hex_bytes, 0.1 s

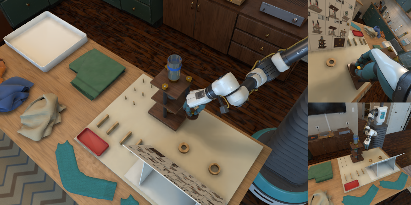R 140 1000 626, -5 100 3, -100 -5 0, 6, tips 15 36 124, 24 57 125, 6 58 126, -10 41 57, -22 41 51. Base. Camera 1199, -3 83 56, 100 3 0

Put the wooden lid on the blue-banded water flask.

7DC83D6F07E37E4802FFF800800800800800800800800800800800800800800800800800800
